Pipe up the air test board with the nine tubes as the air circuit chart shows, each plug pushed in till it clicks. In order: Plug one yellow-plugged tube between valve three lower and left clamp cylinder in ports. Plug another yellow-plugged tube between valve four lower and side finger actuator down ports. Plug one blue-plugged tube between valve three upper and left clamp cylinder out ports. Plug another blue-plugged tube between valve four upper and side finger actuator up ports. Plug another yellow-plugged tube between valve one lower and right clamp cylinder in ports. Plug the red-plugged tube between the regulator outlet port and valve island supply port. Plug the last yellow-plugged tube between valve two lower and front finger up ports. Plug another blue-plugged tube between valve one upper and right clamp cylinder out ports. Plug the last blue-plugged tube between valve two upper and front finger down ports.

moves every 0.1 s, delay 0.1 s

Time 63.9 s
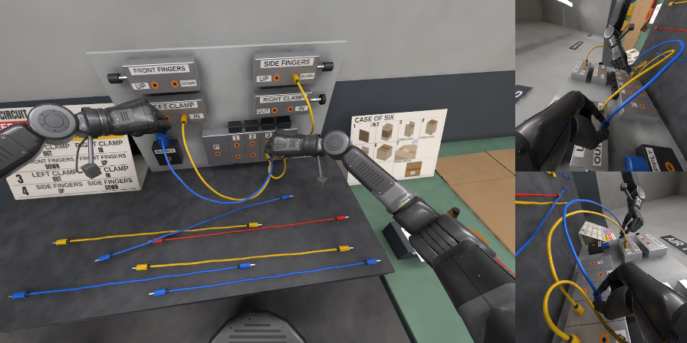C548 R510620381465570562407466486003t514534624i516559625m507545562r490543556l478542551e591600291 L435589371517570569407534487003t513467624i516442625m507455562r490457556l478458550e369565267 E500548

hold
hold
hold
hold
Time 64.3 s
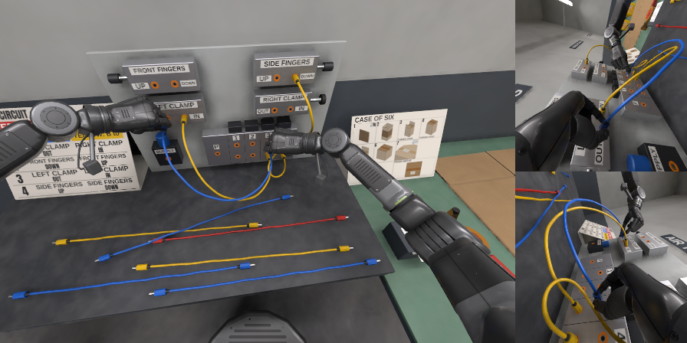C548 R510620382465570563407466486003t514534624i516559625m507545562r490543556l478542551e590599293 L435588372516570570407534487003t513467624i516442625m507455562r490457556l478458550e370566269 E500548

L501499499
hold
R502498499
L501498498
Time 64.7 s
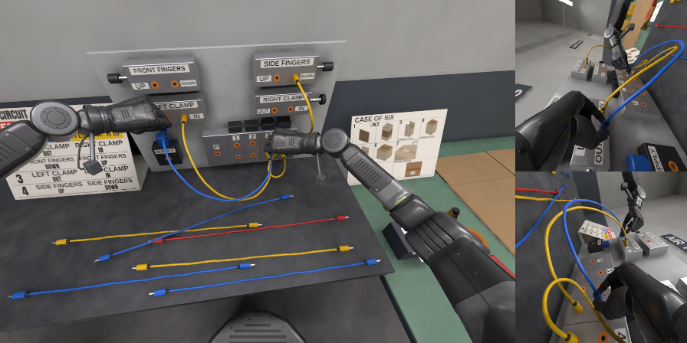C548 R510620382465570563407466486003t514534624i516559625m507545562r490543556l478542551e590599292 L435589372516570570407534487003t513467624i516442625m507455562r490457556l478458550e370566268 E500548

hold
hold
hold
hold
hold
R501499499
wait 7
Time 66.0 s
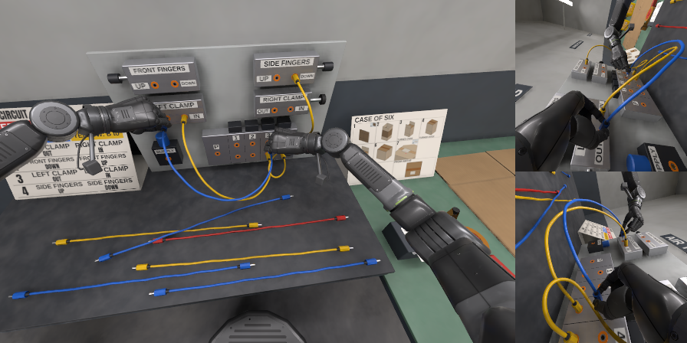C548 R511620382465570563407466486003t514534624i516559625m507545562r490543556l478542551e590599292 L434588372516570570407534487003t513467624i516442625m507455562r490457556l478458550e370566268 E500548

hold
hold
hold
hold
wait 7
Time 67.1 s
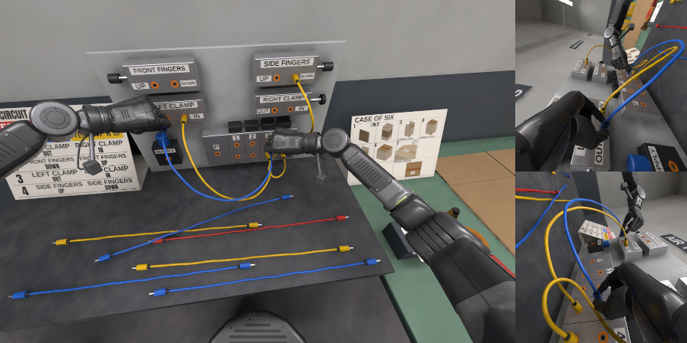C548 R511620382465570563407466486003t514534624i516559625m507545562r490543556l478542551e590599293 L434588372516570570407534487003t513467624i516442625m507455562r490457556l478458550e370566268 E500548

R501499502500502500500 L502498503496498500500
R500499505500503500500 L503497507492496499500
R500499506 L503496508493497499500
R500499506500501500500 L501498506
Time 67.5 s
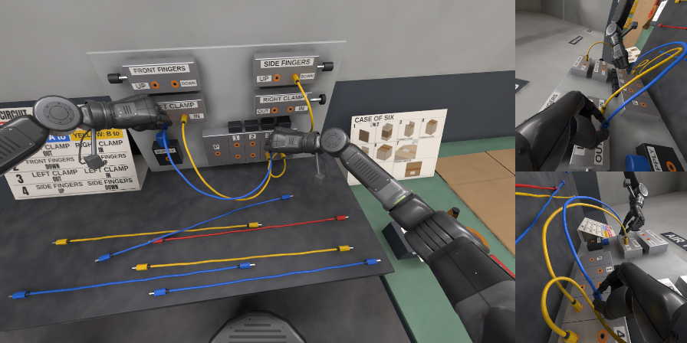C548 R510620384466570563407466488003t514534624i516559625m507545562r490543556l478542551e590599293 L435588374515574565408534482003t513467624i516442625m507455562r490457556l478458550e371565271 E500548

R500499505502501500500 L500498504
R500499504504501501500 L500498502501500500500
R501499504505502501500 L501499500504499501500
R502499505504502501500t501515495i502485495m500500501 L501500499507498501500
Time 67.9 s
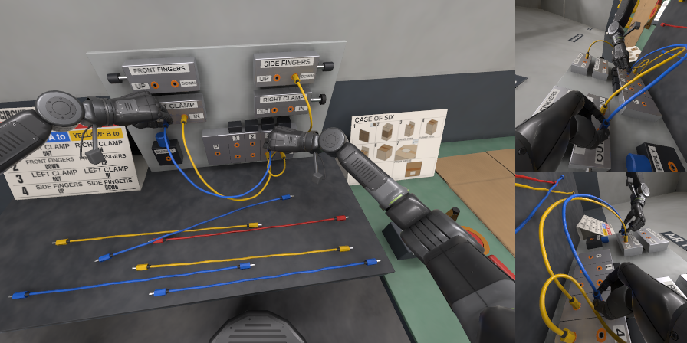C548 R510620386467567566407466488003t515534624i516558625m507545562r490543556l478542551e588599294 L435588376515575565408534481003t514467624i516442625m507455562r490457556l478458550e372565273 E500548

R502499504503501500500t502517494i503483494 L501500500509497501500
Rt502520493i503480493 L501499502509497501500
Rt503522492i504478491 L500500503506498501500
Rt503525490i504475489 L499499504t502486496
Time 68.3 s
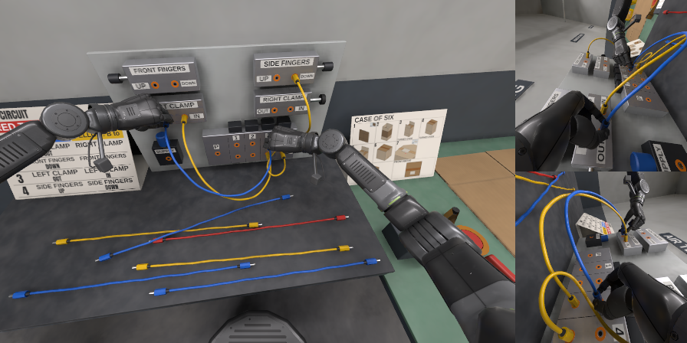C548 R510620387467565568407466488002t515535624i516558626m507545563r490543556l478542551e587600293 L435588377511567573408535482003t514467624i516443625m507455562r490457556l478458550e371566271 E500548

Rt503528488i505473487 Lt502484494i502513495
Lt502481493i503516494
Lt502479492i503519493
Lt503477491i504521491
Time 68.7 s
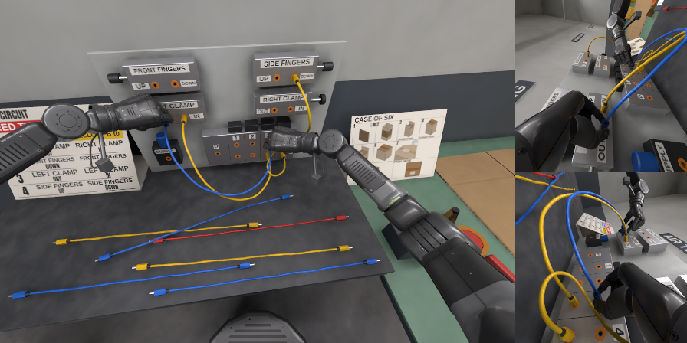C548 R510620387467565568407466488002t515535624i517558626m507545563r490543556l478542551e587600293 L434588378511566574408535482002t514466624i516442625m507455562r490457556l478458550e371567271 E500548

R501499501 Lt503475489i504524489
Li505524489
R501499503t505538480i506463478l501499500 L500499502t505464481i507534480m500500501
R502499506t506540478i507460475 L499499505t506462480i507537478
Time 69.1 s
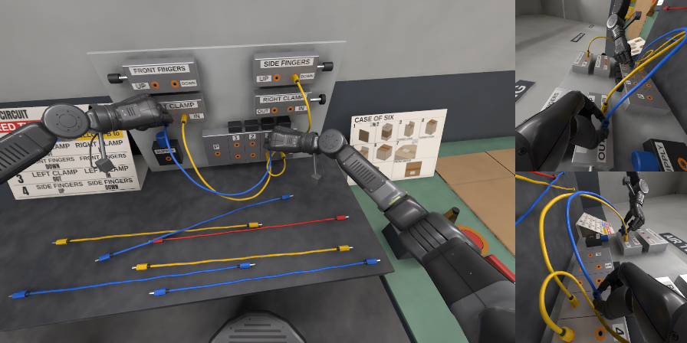C548 R510620387468565568407466488002t515535624i517558626m507545563r490543556l478542551e587600293 L434588378511566574408535482002t514465623i516442625m507455562r490457556l478458550e371567271 E500548

R502498508t506541478 L498498506t507461479i508538477
Rt506541477
hold
Ri508459474
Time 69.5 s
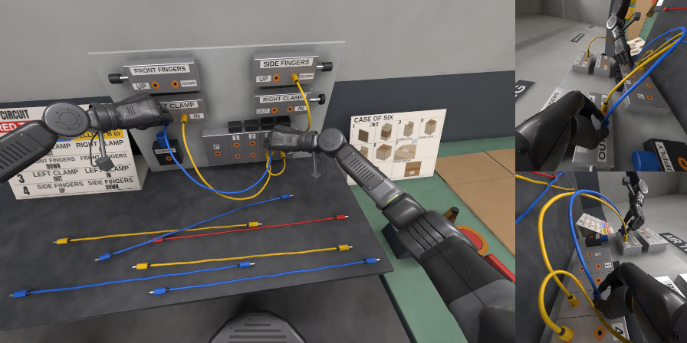C548 R510620389467565568407466488001t515536624i517558626m507545563r490543556l478542551e586600295 L434588379511567574408535482001t514465623i517442625m507455563r490457556l478458550e371567273 E500548

hold
hold
R502500508 L498499507
R502500511 L498499510
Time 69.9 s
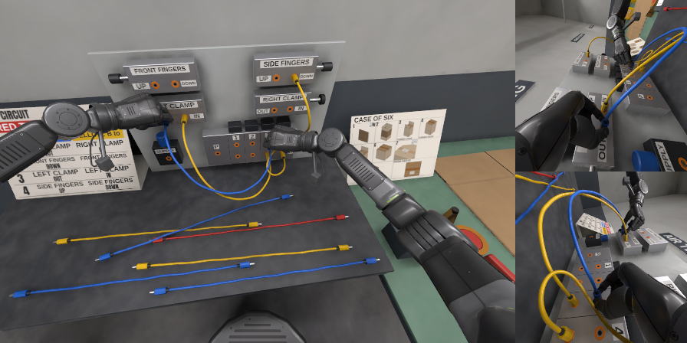C548 R510620389467566568407466488001t515536624i516559626m507545563r490543556l478542551e586600295 L434588379511567574408535482001t514465623i517442625m507455563r490457556l478458550e371567273 E500548

R502499513 L497499512
R501499514 L497500513
R501500514 L497500514
R501500512 L497500513
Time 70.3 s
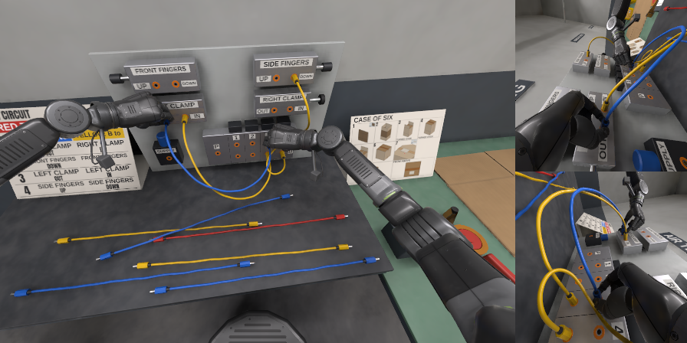C548 R510620391467566568407466487001t516536624i516559626m507545563r490543556l478542551e584600297 L434588381511567574408535483001t515465623i517442625m507455563r490457556l478458550e372568275 E500548

hold
R501500512
hold
hold
R501500505 L500499504
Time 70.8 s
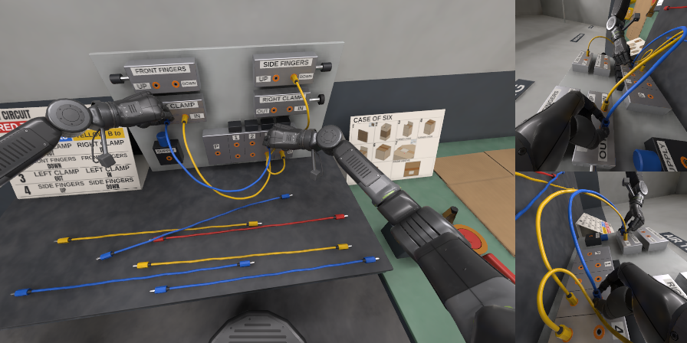C548 R510620392467566568407466487001t516536624i517559626m507545563r490543556l478542551e583600298 L433588382511567573408535483001t515465623i517442625m507455563r490457556l478458550e373568276 E500548

R501499498 L501499498
R501499497 L502499496
R501499496 L501498496
L501498496
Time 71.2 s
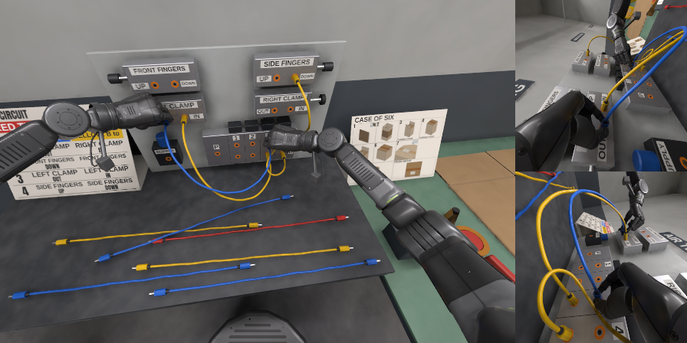C548 R510620388468565568407466488001t515536624i516559626m507545563r490543556l478542551e586600294 L434588378511566574408535482001t513465623i517442625m507455563r490457556l478458550e372567271 E500548

Rt506538480i508461477 Lt506468485i506533482m500499499
Rt504531486i506467484m500500499r500501499l500501500 Lt506475490i505527488m500499498r500499499l500499499
Rt503524491i504474489m500501498l500501499 Lt506478492i504523490
Rt503520493i504478491 Lt506474489i505527487
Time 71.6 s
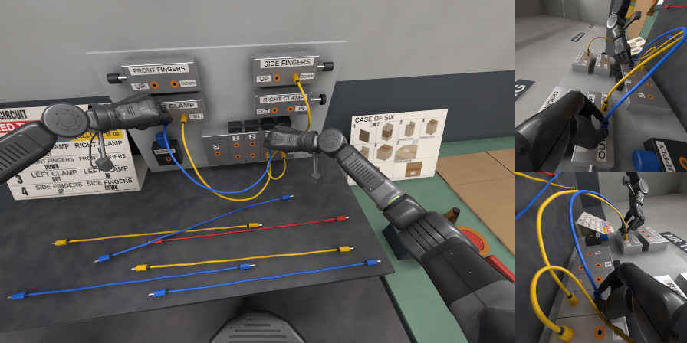C548 R510620388468565568407466488001t514536624i516559626m507545562r490543555l478542550e587600293 L434588378511566574408535482002t513465624i516442625m507454562r490457555l478458550e371567271 E500548

Rt503522492i503477491m499500500 Lt507469486i506531484m500500501l500500501
Rt504524491i504475490m500499501l500500501 Lt508465483i507534481r500500501
Rt504522492i504477491r500500501 Lt509462480i508537478
Rt503525490i501474488 Lt509461478i508538475
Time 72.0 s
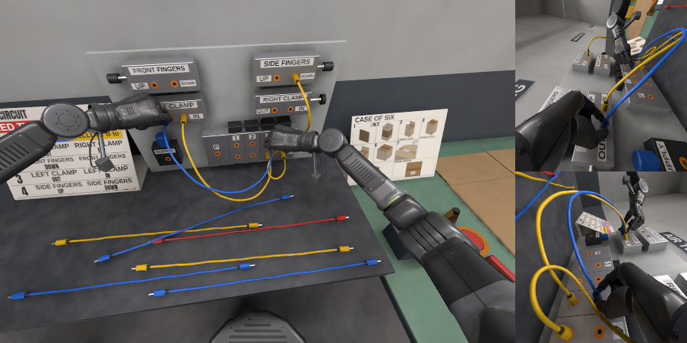C548 R510620388468565569407466488001t513535624i517559627m506545562r490544555l478543550e587600293 L434588378511566574408535482002t513465624i516442625m507454562r490456555l478457550e371567270 E500548

Rt505525490i505473488m500500501l501499501 Lt506471487i505529485
Rt504517494i503482493m500500502r500498502l501498502 Lt502491497i502509497
Rt503502498i500498497m500499507r500499503l501497505 Lt500501500i500499500
Rt502492500i499507499m500497508r500498508l500499505 Lt500502500i499499500
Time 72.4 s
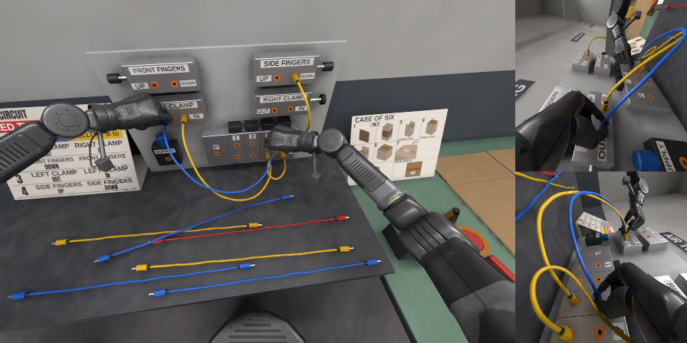C548 R510620388468565568407466488002t513535624i516559626m507545563r490542557l478541552e587600293 L434588378511566574408535482003t513466624i517442626m507454562r490456556l478457551e371567270 E500548

Rt502491500i499508499m500499509r500498507l500499504 Lt500502500i499499500
Rt502491500i499508500 L502498498t501502500i500499500
R502499499t500496500i499504500r500499503l500500502 Lt501506500i500494499m500500502r500501502l500501501
Rt500499500i500501500m499500502 Lt501506500i499493499m500502506r500504504l501502504
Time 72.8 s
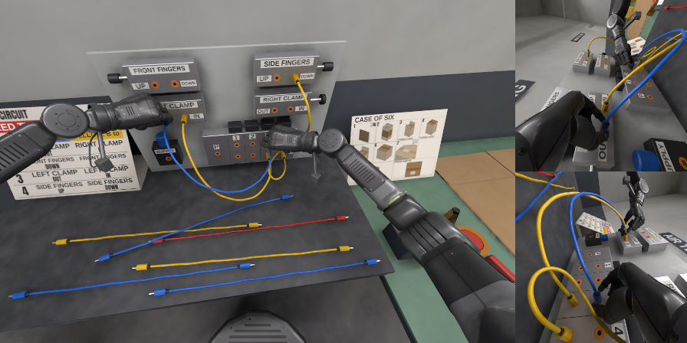C548 R510620388468565569407466488014t515526624i515567625m507543573r490540564l478540557e587600293 L434588378511566574408535482007t513468624i516439626m507454562r490456556l478457551e371567271 E500548

Rt500501500 Lt502504501i499494500m500501504r500501503l501504504
Rl501500501 Li499498500m499502507r500501506l501501503
R502497498 L500496497r500500505l501502503
R505489493 L498489492r500500504l501501503
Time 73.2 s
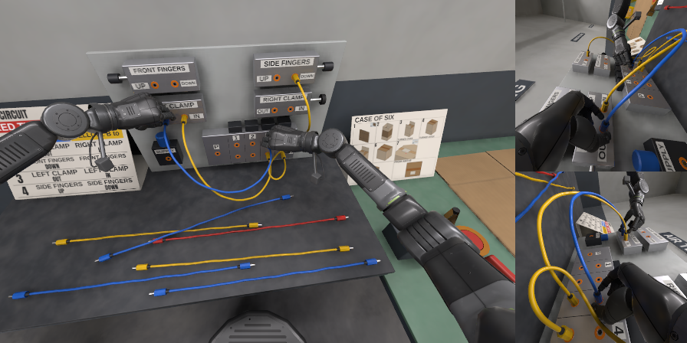C548 R510620388468565569407466488013t515527624i515567625m506543574r490540566l478540558e587600293 L434588378511566574408535482014t515473625i515433625m506457569r490459561l478460555e371567271 E500548

R509481488l500499501 L496481486m500500502r500500502e493488490
R511477485 L496477483m500500502r500500502l500500502
R510479486 L496478484m500500502
R507486491 L498486490m500500502
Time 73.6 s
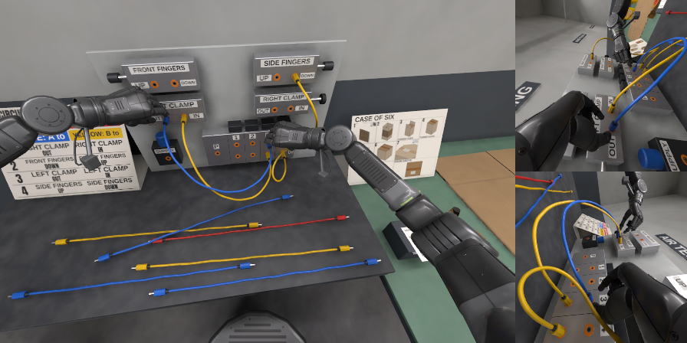C548 R513613383468565569407466488013t515527624i515567625m506543575r490540566l478539559e592599292 L432581373511566574408535482013t515473625i515433625m506457572r490459565l479462558e369563267 E500548

Lm500499502r500501501l500500501
hold
hold
Ll500499501
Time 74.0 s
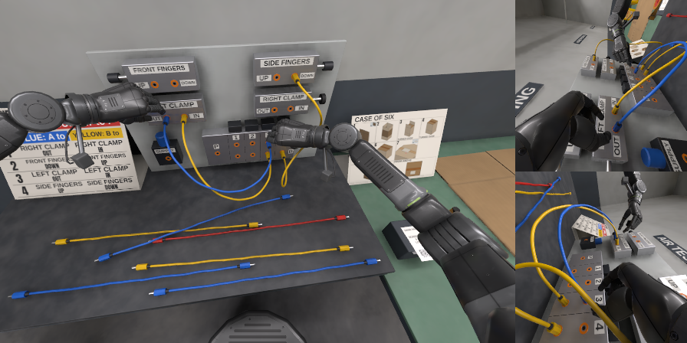C548 R514611382468565569407466488013t515527624i515567625m506543575r490540566l478539559e595597291 L431579372511566574408535482014t515473625i515433625m506457574r490460566l479462559e368562265 E500548

hold
L501498498
R501498498 L501497498
hold
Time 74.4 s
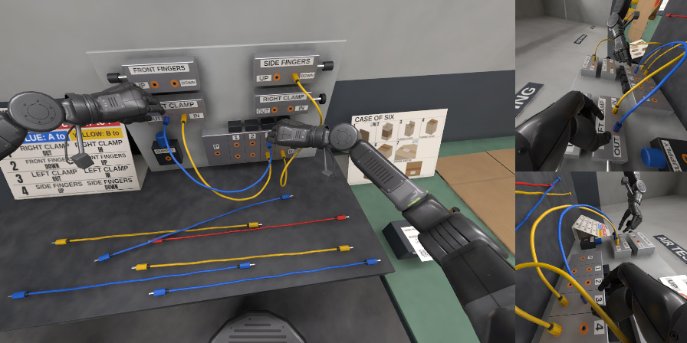C548 R514611382468565569407466488013t515527624i515567625m506543575r490540566l478539559e595597291 L431579372511566574408535482014t515473625i515433625m506457574r490460566l478461560e368562265 E500548

hold
hold
R502501479498499500500t500502500i500498500 L503505484498498502500t500498499i500502500
R502503461497498500500t500506499i500494499m500500499 L504512471496496503500t501494498i501503499r500500499l501500499
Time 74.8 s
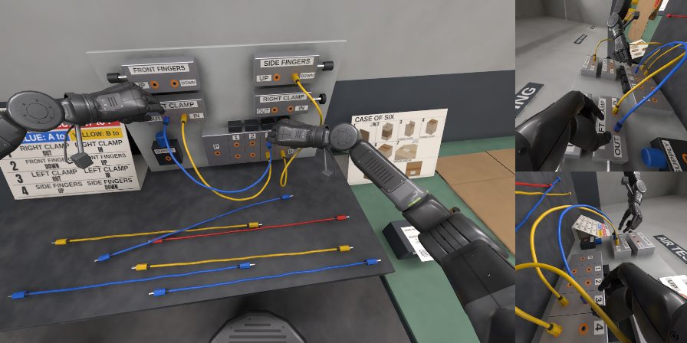C548 R514610382468565568407466488013t515527624i515567625m506543575r490540566l478539559e595597291 L431579371511567574408535482014t515473625i515433625m506457574r490460566l478461560e368562265 E500548

R503504454496498499500t500501500i500499500m500501500e525499479 L503515466495493504500t500499499i500501500r499500500l501500500
R503502461497498499500t500506499i500494499m500501499e521496483 L502515472496490505500t500496499i500503499l500500499
R502502468t501514496i502486496m500500497r500500497l501501498 L500516480496488506500t501491498i501509498m500500497r500499498l500500498
R502502473498500500500t500502500i500497500m501500500r500501500l501500500 L499517485496486506500t501482495i502517495r500500497
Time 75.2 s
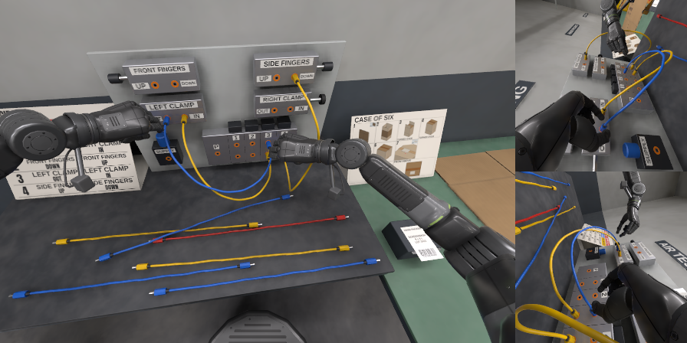C548 R515612365467569565406467488007t515531623i515563625m506544574r490540566l478539559e604597284 L431586360498571570409527470008t515469623i516436625m506456574r490460566l479461559e365558258 E500548

R502500475t499494501i499505501m500500501r500500501 L496517490497484506500t502482494i503517494m500500497l501500497
R503498476499501499500 L494517492498483507500t499510503i498492503m500500502r500500502l500500502
R503498474500502499500i499506501l500500501 L493518493498482507500t499514504i498488504r500500502l500500502
R504498471500504499500t500498501 L493520492498482507500l500500502
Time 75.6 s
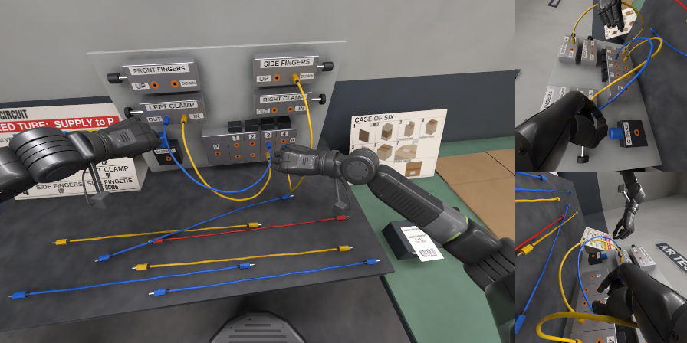C548 R516613355469570564406468489009t515529624i515563625m506544574r490540566l479539559e609597278 L429593355477573564416518449000t516462622i516443624m506457572r490460565l479461558e365559256 E500548

R505498468500505499500 L492523490498481506500r500500501
R505498466499506498500 L491525488498482506500
R502499469499508497500 L493526484498482505500
R499500473499510497500 L496527481498483505500
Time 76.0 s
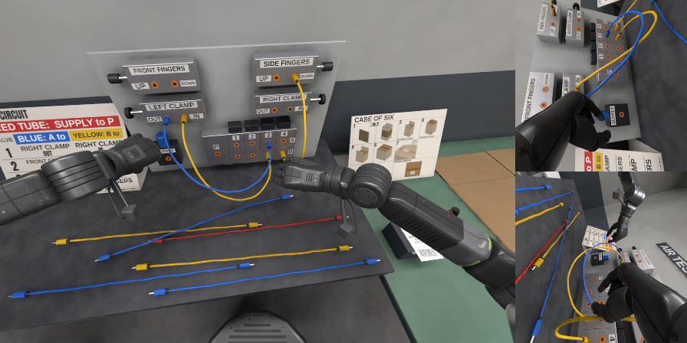C548 R518612342475571566405470497011t515528625i515565625m506544574r490540566l479539560e614597270 L424603351455572553430510429011t515472624i515435626m506456574r490460566l478461559e366564260 E500548

R495502479499513497500 L502528477499484503500
R492503485499515497500 L505527474499484502500e509519513
R489505491499517497500 L509526471499484501500e511521515
R488506496499518497500 L511523472500485501500
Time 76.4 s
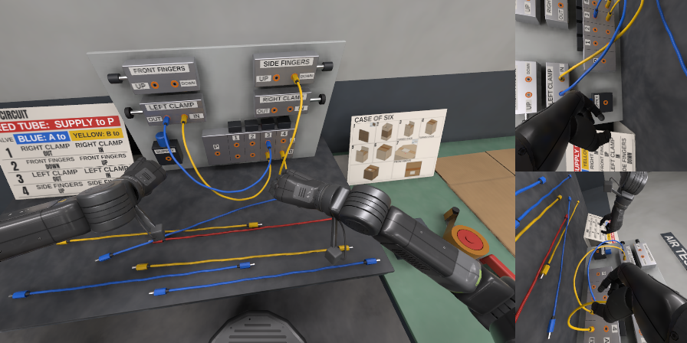C548 R516613335491573568405474515011t515528625i515565625m506544574r490540566l479539560e609607264 L424615340442571540449506414011t515472625i515435626m506456574r490460566l478461559e369571264 E500548

R488507498498519497500 L511521472500486501500
R489507499498520496500 L509520473499486501500
R491506500499520496500 L506517475499486501500
R493507500499519496500 L503516477500485500500
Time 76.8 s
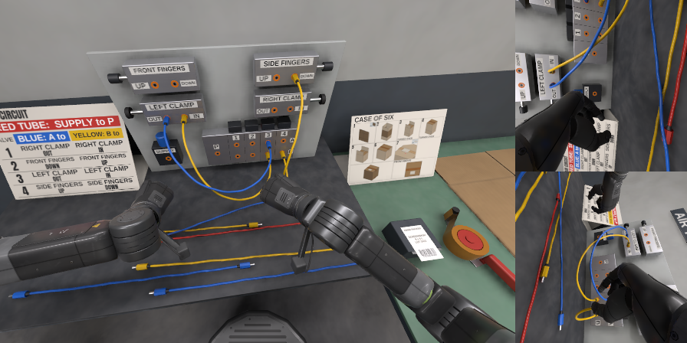C548 R512617334512574566411479541011t515528625i515565625m506544574r490540566l479539560e592620264 L428623329435571528466506406011t515472625i515435626m506456574r490460566l478461559e375581269 E500548

R496507501499518496500 L500513480500485500500
R499507501498518496500 L499512482499486501500
R501507501498517497500 L497509485499487501500
R503506501499516497500 L497506488500489500500e510524490
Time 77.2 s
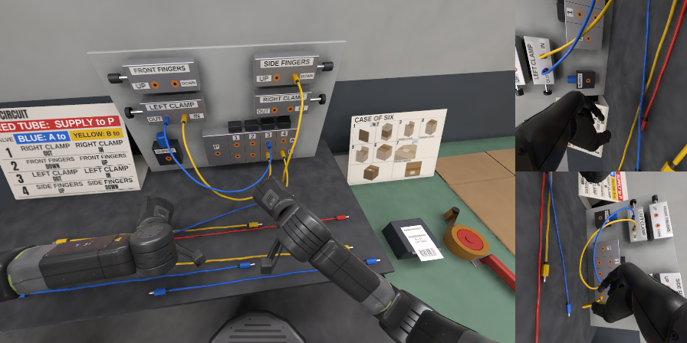C548 R511620334532575558424484563011t515528625i515565625m506544574r490540566l479539560e576627263 L427629320431571514486506401011t515472625i515435626m506456574r490460566l478461559e380590271 E500548

R504506502499515497500 L496504491500490500500e515542469
R506505502499515497500 L492504491500489500500e522554454
R507505502499515497500 L487503491500488501500e525548454
R510507503499516497500 L484502492500487501500e525537462
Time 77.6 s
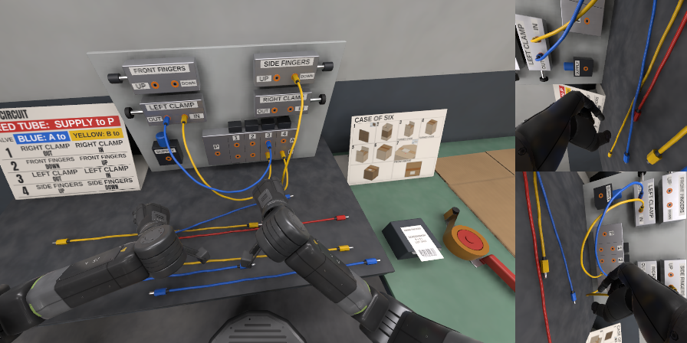C548 R513622334547574548439488578011t515528625i515565625m506544574r490540566l479539560e566629263 L424631316430571503502506400011t515472625i515435626m506456574r490460566l478461559e386605261 E500548

R513507504499518497500 L482500495500486501500e524529469
R516508505498519497500 L479498497500486501500e523523475
R517507505498518497500 L477497498500486501500e520518481
R520507505499519497500 L475495500500486501500e518514487
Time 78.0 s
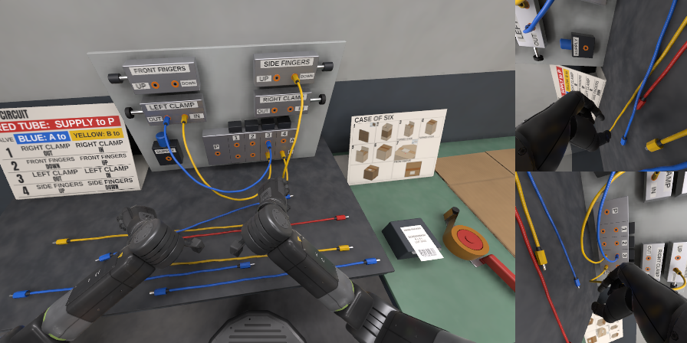C548 R519625335560573533460492591011t515528625i515565625m506544574r490540566l479539560e559629263 L416631313431571489521505402011t515472625i515435626m506456574r490460566l478461559e396618248 E500548

R521507505499518496500 L474494501500486501500e515511492
R516505504499512497500 L482495501500491501500e510507497
hold
R502500500500501500500
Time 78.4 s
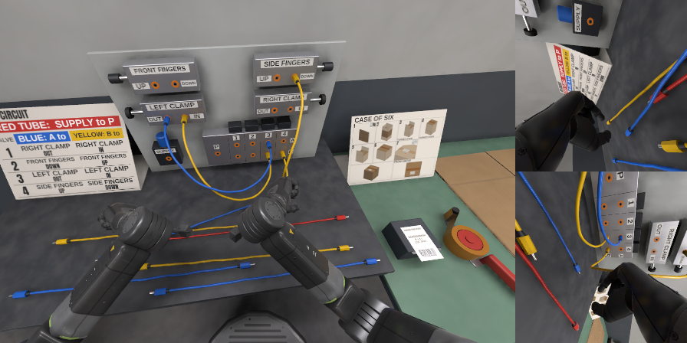C548 R526628336568570519479494598011t515528625i515565625m506544574r490540566l479539560e556629264 L407630312433571478537505407011t515472625i515435626m506456574r490460566l478461559e402622244 E500548

hold
hold
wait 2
R501501502 L501499502
L501500503
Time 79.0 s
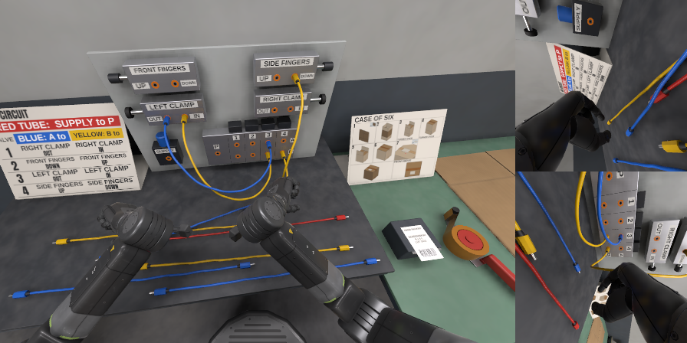C548 R526628336569570519479494598011t515528625i515565625m506544574r490540566l479539560e556629265 L407630312433571478536505407011t515472625i515435626m506456574r490460566l478461559e402622244 E500548

L501500502
hold
hold
B498504500
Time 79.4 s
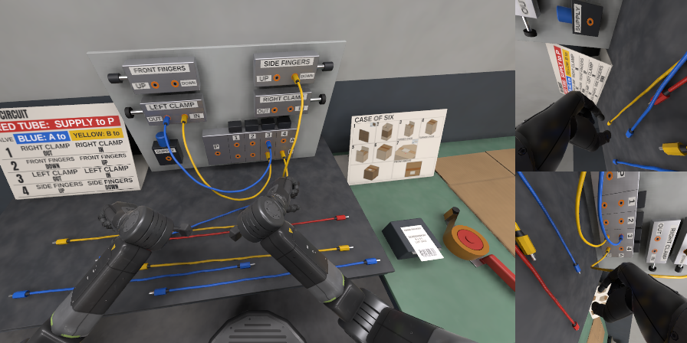C548 R526628337569570519479494598011t515528625i515565625m506544574r490540566l479539560e556629265 L407630313433571478536505407011t515472625i515435626m506456574r490460566l478461559e402622244 E500548

B493515499
B487528498
R496498498 B484534497
B485531498
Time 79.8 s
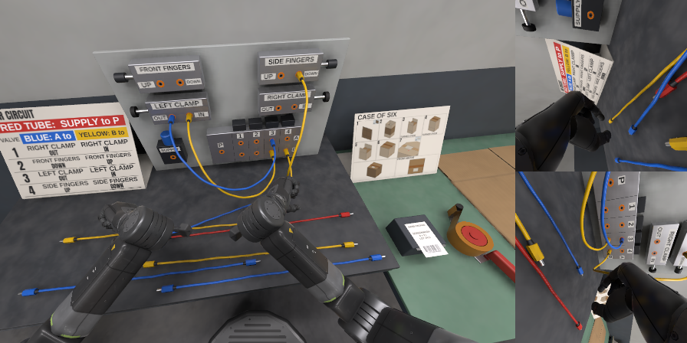C548 R525628336568571519479494598011t515528625i515565625m506544574r490540566l479539560e556629265 L406630313432570478536505407011t515472625i515435626m506456574r490460566l478461559e402622244 E500548

B491518499
hold
hold
hold
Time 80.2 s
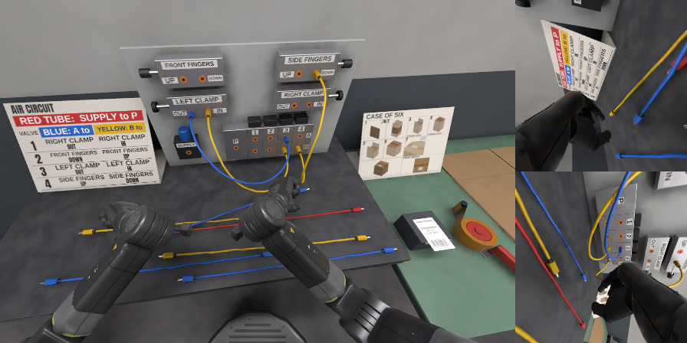C548 R528628337569570519479494598011t515528625i515565625m506544574r490540566l479539560e559629266 L409630314433571478536505407011t515472625i515435626m506456574r490460566l478461559e405623246 E500548

hold
R493498498
hold
hold
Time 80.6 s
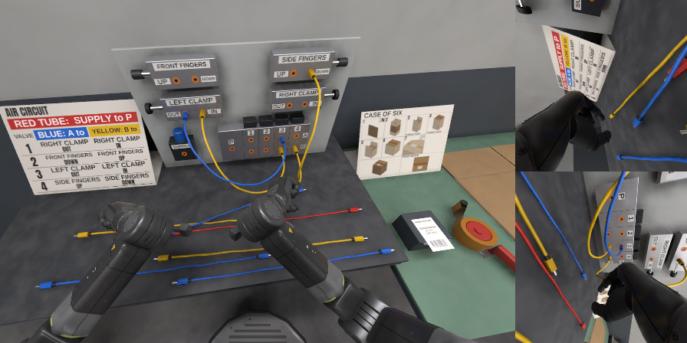C548 R526628337568570519479494598011t515528625i515565625m506544574r490540566l479539560e556629265 L407630313433571478536505407011t515472625i515435626m506456574r490460566l478461559e402622244 E500548

hold
hold
hold
R511506516 L500504500
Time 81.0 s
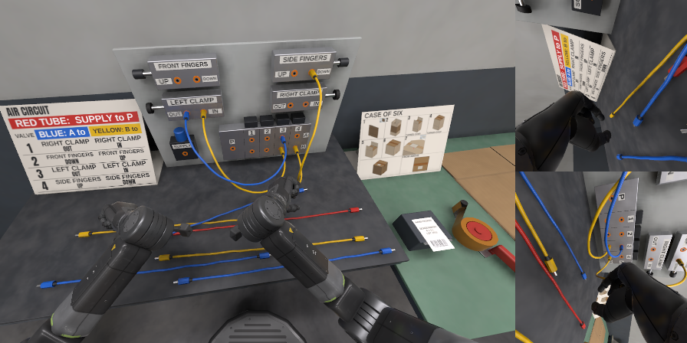C548 R526628337568570519479494598011t515528625i515565625m506544574r490540566l479539560e556629265 L407630313433571478536505407011t515472625i515435626m506456574r490460566l478461559e402622244 E500548

R521512532 L499509500e506504491
R529516541 L500512500e510507489
R528515538 L501511500e510506490
R519510525 L501506500e505504494
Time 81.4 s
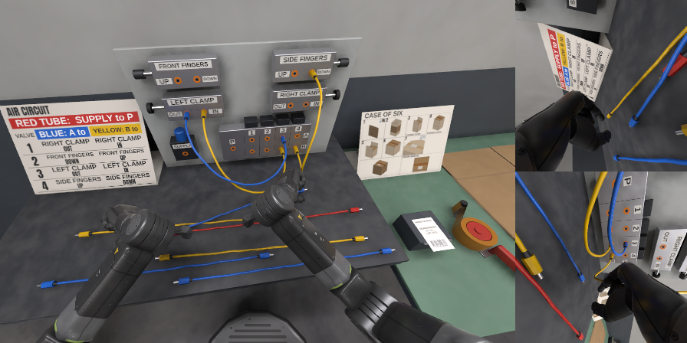C548 R534633349569570518480495598011t515528625i515565625m506544574r490540566l479539560e560627268 L407634313433571478536505407011t515472625i515435626m506456574r490460566l478461559e405624242 E500548

hold
hold
hold
hold
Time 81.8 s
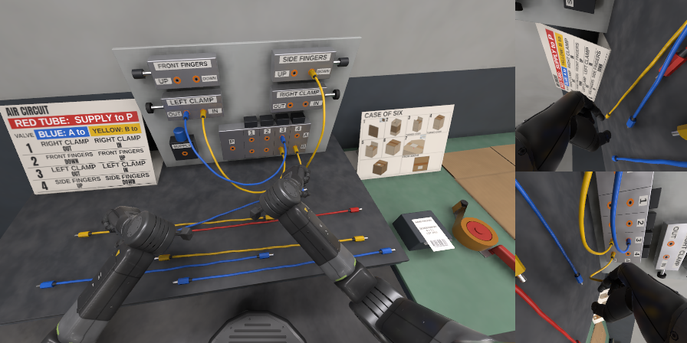C548 R537635353569570519479494598011t515528625i515565625m506544574r490540566l479539560e563626270 L407635313433571478536505407011t515472625i515435626m506456574r490460566l478461559e406625240 E500548

hold
R500500500
hold
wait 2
R500508507500499500500 L500508500e507503493
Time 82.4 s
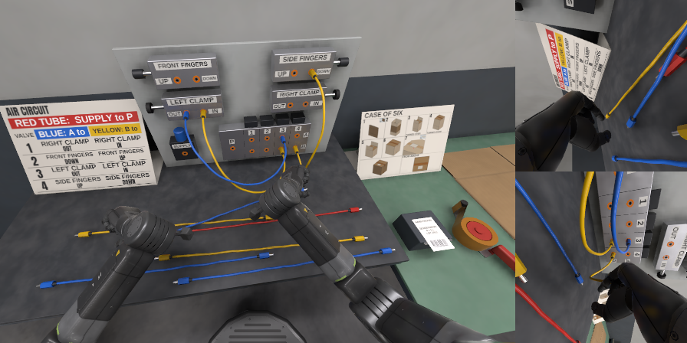C548 R537635353569570519479494598011t515528625i515565625m506544574r490540566l479539560e562626269 L407635313433571478536505407011t515472625i515435626m506456574r490460566l478461559e406625240 E500548

R499516514 L500517500e515507485
R499521518500498501500e504495509 L500522499e519509482
R498520518500498501500e508493513 L500520500e518508484
R500519516e506494511 L499518500e512505487
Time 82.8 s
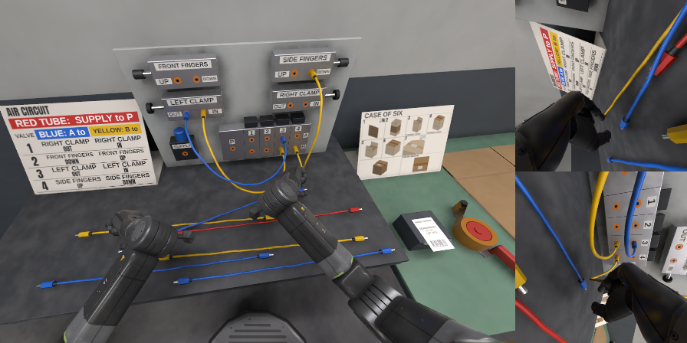C548 R536640357568571520478494597011t515528625i515565625m506544574r490540566l479539560e563626271 L406640313433571478536505407011t515472625i515435626m506456574r490460566l478461559e410627236 E500548

R500517513500499500500 L500517500e505501491
R500516510 L499515499
R499514508500499501500 L500514499
R500513504500499501500 L500512499
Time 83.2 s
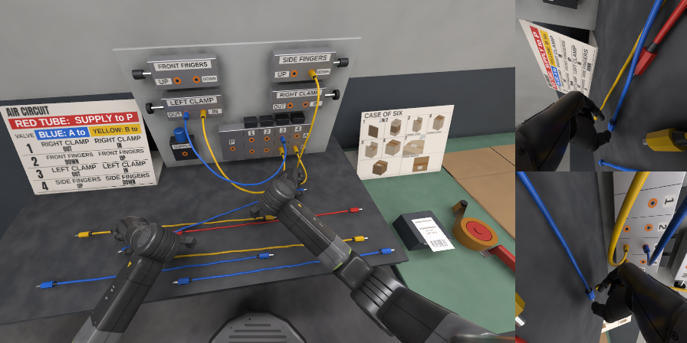C548 R536648363568570520476495597011t515528625i515565625m506544574r490540566l479539560e563624274 L406648313433571478536505407011t515472625i515435626m506456574r490460566l478461559e413628232 E500548

R501510501 L501510500
R501506500 L501506500
R501502500
Lt503500500
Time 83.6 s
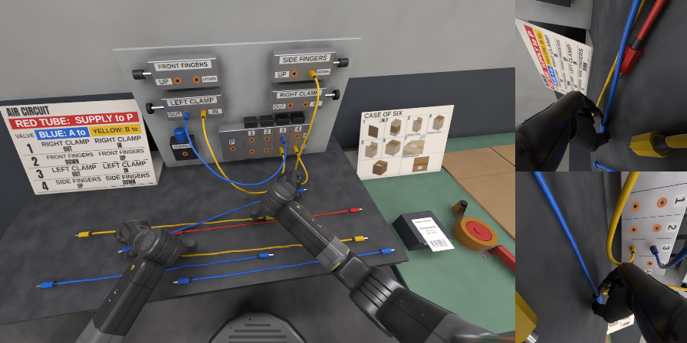C548 R535652364567571521476494597010t513529624i515565625m506544574r490540566l479539560e563624274 L406652313433570478536506407011t512471624i515435626m506456574r490460566l478461559e414628231 E500548

Rt502499500m500499501 L500501500t504501500
Rt503499500
Rt502506500i500496500 Lt503495501i500506500
Rt502505500m500500499 Lt503496501
Rt502505500 Li501506500
Rt502505500i501495500 Lt503493500i501507500
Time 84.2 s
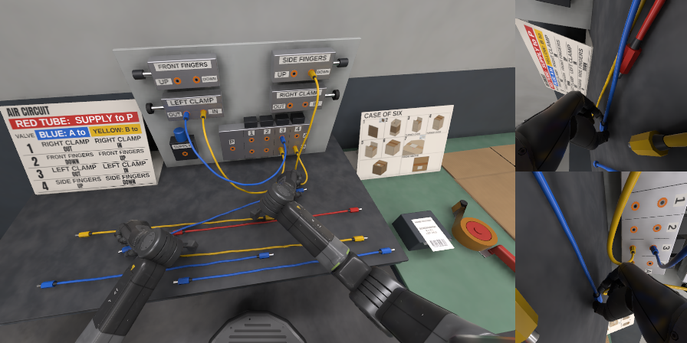C548 R535652364567571521476494597005t513532624i515562625m506543575r490540566l479539560e563624274 L406652313433570478536506407007t512470625i515439626m506456574r490460566l478461559e414628231 E500548

Rt502505500 Lt503492499i501507499
Rt502503500i500499500 Li501508499
Rt503512497i502489497m500500499r500500499l500500499 Lt503492498i502510497
Rt504522492i504479492m500500497r500500497l500500497 Lt504482494i504520492m500500497r500500497l501500498
